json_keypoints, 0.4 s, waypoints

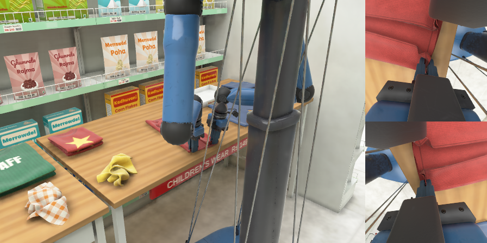R 236 -59 818, 12 9 -99, 99 -1 12, 4. L 237 60 817, 11 -9 -99, -99 -1 -11, 11. Base. Camera -702 770 1454, 75 -52 -40, -58 -82 -1
{"right": {"points": [222.0, -69.7, 936.5, 224.3, -59.1, 816.4, 248.3, -59.4, 819.2]}, "left": {"points": [223.3, 71.4, 936.0, 221.8, 60.3, 815.6, 252.3, 60.6, 819.1]}, "base": [0.0, 0.0, 0.000]}

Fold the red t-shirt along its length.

{"right": {"points": [224.8, -69.9, 935.7, 226.8, -59.4, 815.4, 252.5, -59.3, 818.7]}, "left": {"points": [226.4, 70.3, 935.2, 228.4, 59.4, 815.1, 251.7, 59.6, 817.8]}, "base": [0.3, -0.1, 0.001]}
